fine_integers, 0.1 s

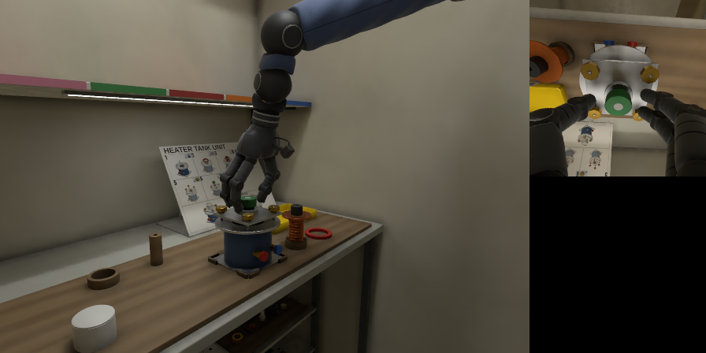R 875 -199 167, 26 1 -96, -1 100 0, 68, tips 0 -46 176, 15 45 178, -15 44 178. Base. Camera 369 310 344, 66 -73 -17, -74 -67 1
87485,-19909,16738,-66,28752,73,6782,0,-4583,17644,1517,4457,17802,-1517,4440,17799,0,0,0

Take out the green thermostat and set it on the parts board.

87471,-19918,16739,-68,28749,78,5891,0,-4083,17644,1517,3957,17802,-1517,3940,17799,3,6,0
